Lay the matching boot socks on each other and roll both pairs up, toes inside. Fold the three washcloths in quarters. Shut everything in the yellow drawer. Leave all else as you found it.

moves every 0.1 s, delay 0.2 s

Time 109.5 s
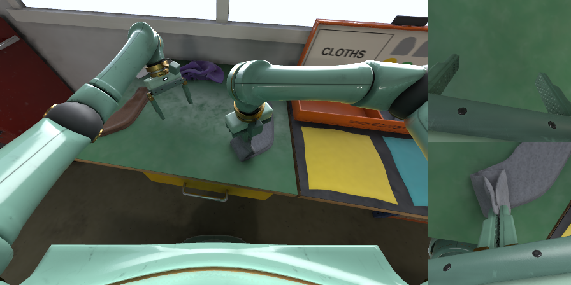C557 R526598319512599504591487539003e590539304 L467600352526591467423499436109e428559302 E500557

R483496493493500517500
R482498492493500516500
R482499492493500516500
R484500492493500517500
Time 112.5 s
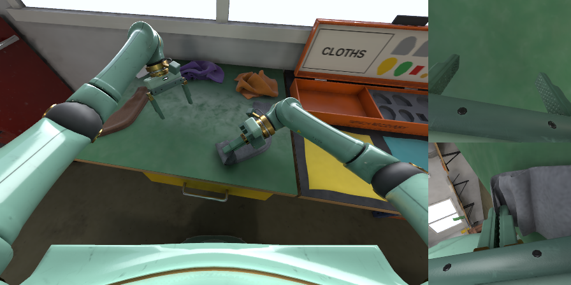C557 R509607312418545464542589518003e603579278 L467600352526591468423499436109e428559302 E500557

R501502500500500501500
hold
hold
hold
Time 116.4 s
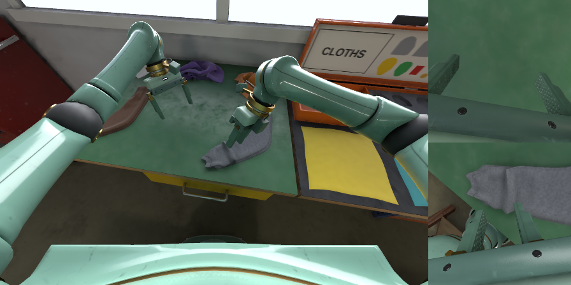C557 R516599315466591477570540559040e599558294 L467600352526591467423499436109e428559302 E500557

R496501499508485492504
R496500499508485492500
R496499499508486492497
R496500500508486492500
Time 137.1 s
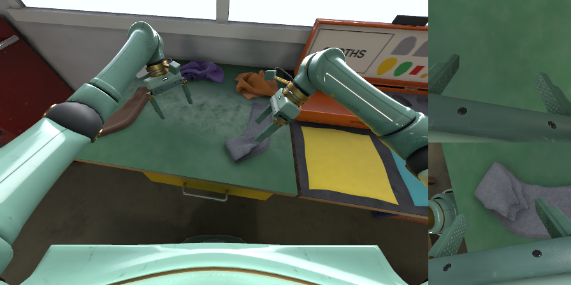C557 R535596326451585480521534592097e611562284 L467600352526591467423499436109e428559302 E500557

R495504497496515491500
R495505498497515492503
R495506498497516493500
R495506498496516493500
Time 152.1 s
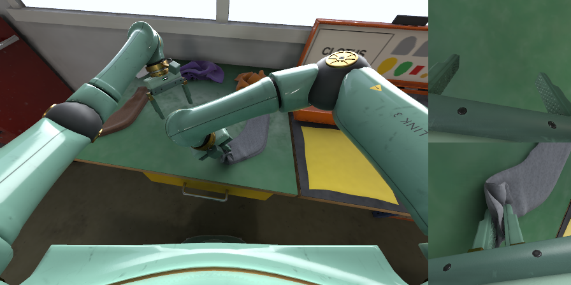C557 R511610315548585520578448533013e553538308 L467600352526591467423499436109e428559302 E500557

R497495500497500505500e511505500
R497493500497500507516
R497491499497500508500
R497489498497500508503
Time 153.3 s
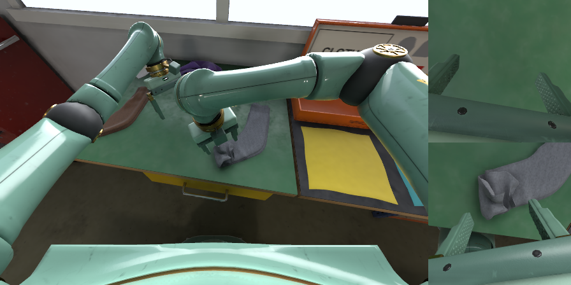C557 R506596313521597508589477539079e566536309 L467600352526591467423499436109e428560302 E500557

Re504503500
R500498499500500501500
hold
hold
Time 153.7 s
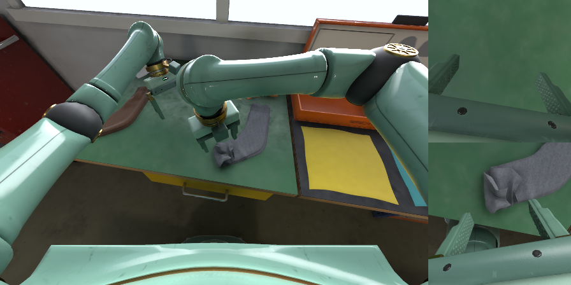C557 R505592312516598506590483539079e569536309 L467600352526591467423499436109e428559302 E500557

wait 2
R499501500500499501500
R497502502501497502500
R496504504502495503500
R495505505502493505500e505508498
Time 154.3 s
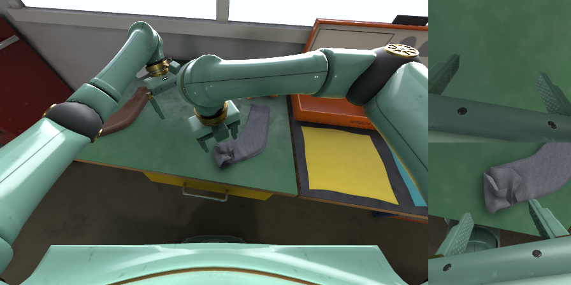C557 R505593312515599506590483540079e569536309 L467600352526591468423499436109e428559302 E500557

R494505507503492506500e507509498
R493505508504490507500e508514497
R492506509505488507500e509517497
R491506512506487508500e510518496
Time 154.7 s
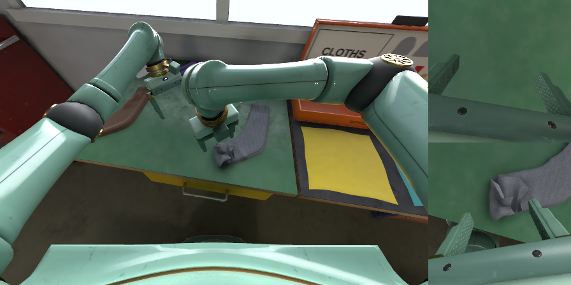C557 R503595314508599510587488547079e571540308 L467600352526591468423499436109e428559302 E500557

R491507514508486508500e511521494
R492505516511485508500e513523493
R492504517513484508500e514525491
R493503519515483508500
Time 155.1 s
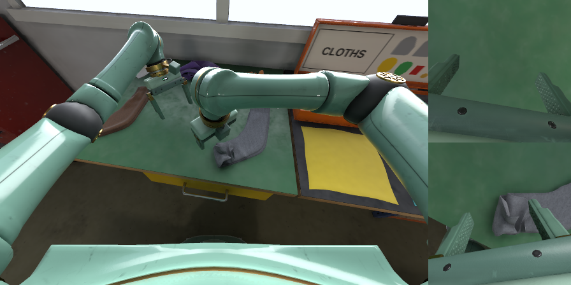C557 R499598319495598519578492562079e575547306 L467600352526591468423499436109e428559302 E500557

R495500521517482507500
R498498523520482505500e517528485
R501496525523482503500e517530482
R505494525526482500500e518531479
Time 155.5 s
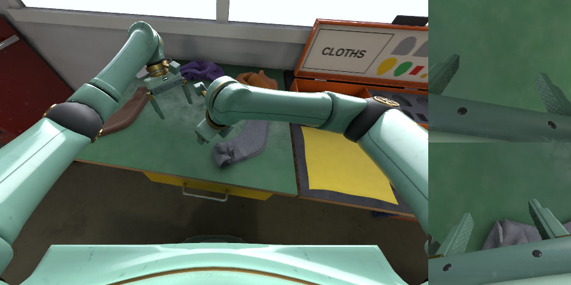C557 R497599327478591535562485577079e581557302 L467600352526591468423499436109e428559302 E500557

R510490525529483497500e518529477
R515487525531484494500e519528474
R520484524534485490500e520527472
R525482521536487485500e520526470
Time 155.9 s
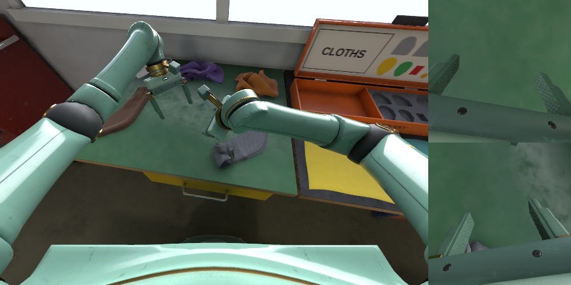C557 R498597338466575557541457581079e588569295 L467600352526591468423499436109e428559302 E500557

R530479517538489480500e520524467
R534476513539491475500e520522465
R536474507539493470500e520519463
R537472501539495465500e519517463
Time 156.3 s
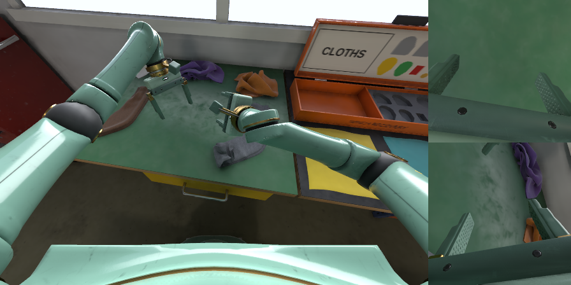C557 R508589347464547580513417554079e596579283 L467600352526591467423499436109e428559302 E500557

R537469496540498461500e518514462
R534467491540501459500e517512463
R531464488540503457500e514509465
R526462484539506455500e512507467
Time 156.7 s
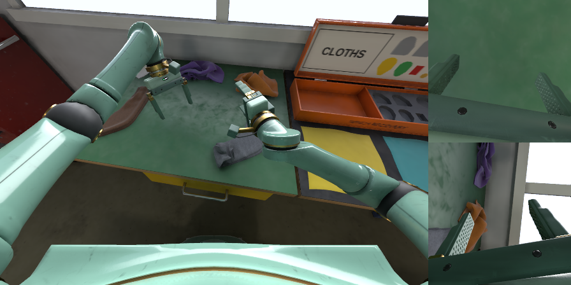C557 R523578349471513595465406502079e604586268 L467600352526591467423499436109e428559302 E500557

R522463481537509454500e510505469
R517465477537511453500e509504470
R513471475536513451500e508503471
R508476473535514450500e508501472
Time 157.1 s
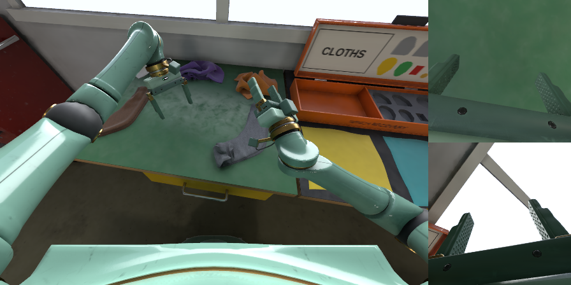C557 R535563343474477594416457466079e610588254 L467600352526591468423499436109e428559302 E500557

R503482472533515450500e508499473
R500489473531516450500e508498475
R497495474531517450500e508497476
R495501475530516450500e508495477
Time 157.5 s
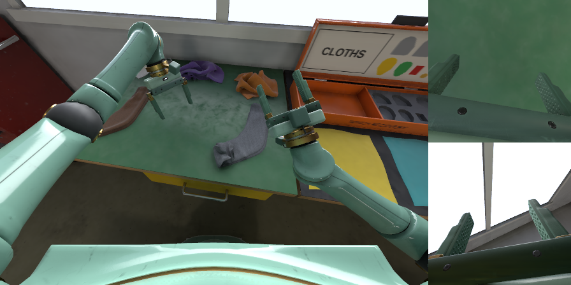C557 R539553332465454582409538483079e614589243 L467600352526591467423499436109e428559302 E500557

R494505478528515452500e508494479
R494510481527515453500e508493481
R495514484526514455500e507492483
R497516486525513457500e507491484
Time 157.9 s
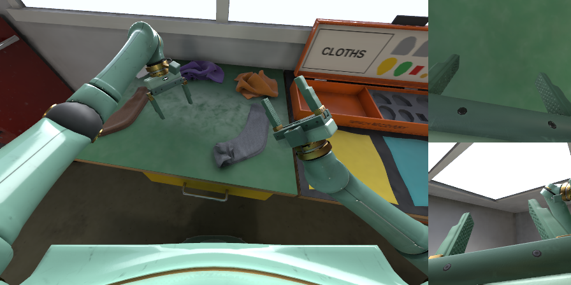C557 R537553322448452571459587528079e618587233 L467600352526591467423499436109e428559302 E500557

R498518488523512458500
R500519491521511461500
R502518493520510464500
R503518495519509466500
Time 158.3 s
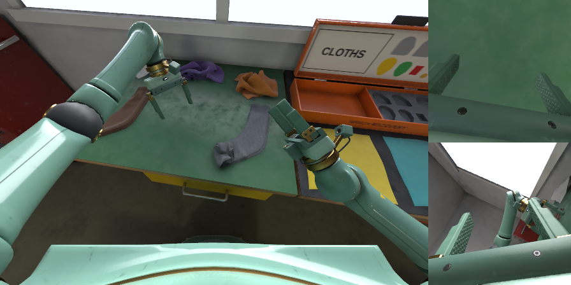C557 R535560316435465567523575562079e620583226 L467600352526591468423499436109e428559302 E500557

R504517496517508469500
R505515497515506472500
R506513497513505475500
R506511498511505478500
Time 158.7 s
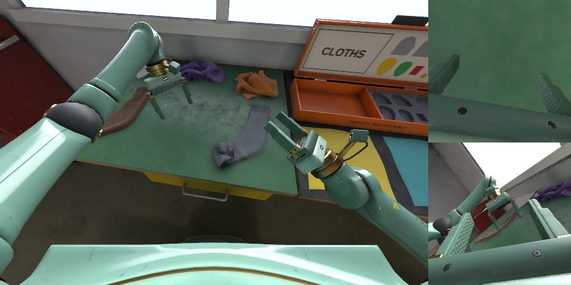C557 R537568314430480569561534572079e623580221 L467600352526591467423499436109e428559302 E500557

R505509499509504482500
R504507500507503486500
R504505500505502490500
R503503499504502493500
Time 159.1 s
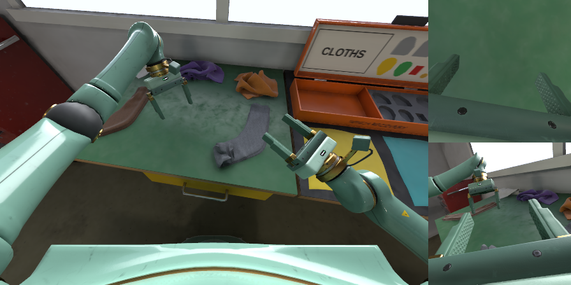C557 R539573313430491571571500570079e624578219 L467600352526591468423499436109e428559302 E500557

hold
hold
hold
R500500500 L505500495502501501500
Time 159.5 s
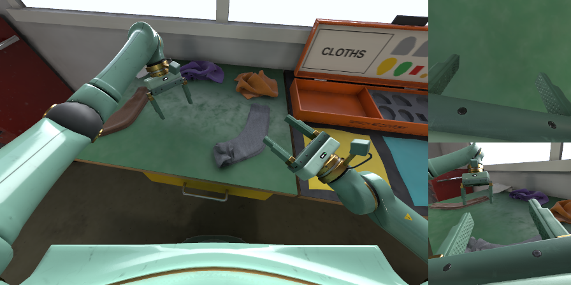C557 R540575313431494572572488568079e624577217 L467600352526591468423499436109e428559302 E500557

L511500490503502502500e492503497
L518500485505504502500e492504497
L522499483506505503497e495507496
L524500481506505503507
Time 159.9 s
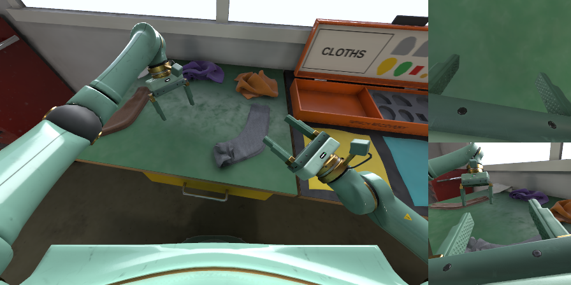C557 R540575313431494572572488568079e624577217 L469600350524592469422500437109e427561301 E500557

L524501480506505503500
L524500480506505503500
L525500479506505503497
L525499480506505503500
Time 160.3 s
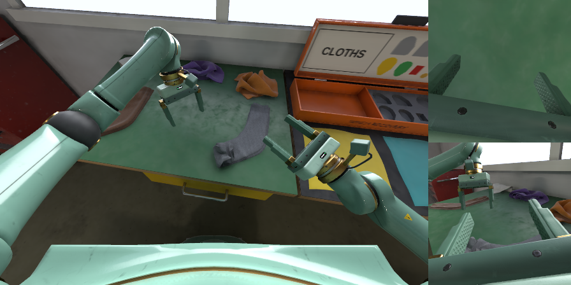C557 R540575313431494572572488568079e624577217 L479600342518596477418502443106e425564300 E500557

L525498481506505503500
L525498481507505503500
L525499481507505504497
L525499481506505504500e516502501
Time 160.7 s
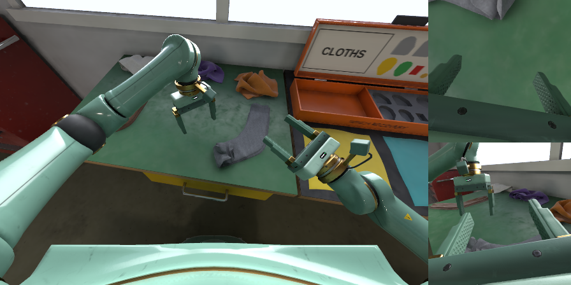C557 R540575313431494572572488568079e624577217 L490600334512598485414502449103e428565300 E500557

L523499481506505503500
L522501481506505503500
L520504484506504503500
L517509487505503502500
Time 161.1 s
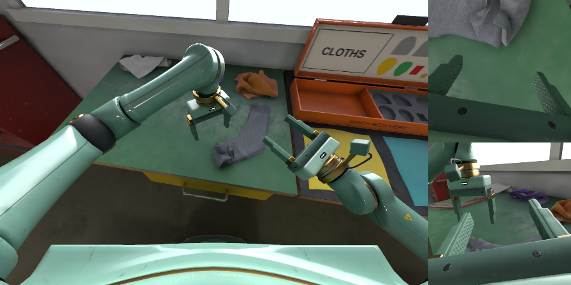C557 R540575313431494572572488568079e624577217 L500600326506600494410502456100e434566300 E500557

L512514490504503500503
L506522494503502499500
L502527498502500498500e502528483
L500525499501500498496
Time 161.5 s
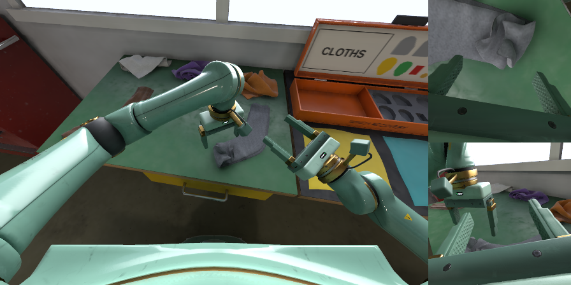C557 R540575313431494572572488568079e624577217 L507604321503600501408503461100e439569299 E500557

L500518499
L499508500500500499500
L500502500
hold
